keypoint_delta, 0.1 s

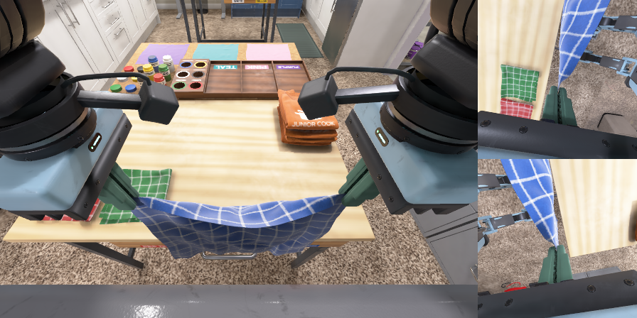R 145 225 113, 0 100 0, 0 0 100, 2. L -145 227 110, 0 100 0, 0 0 -100, 2. Base. Head 0 53. Camera 1272, 0 80 61, 100 0 0

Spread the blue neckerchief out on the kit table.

R498502519500499504500499495 L498501520501500496501500505
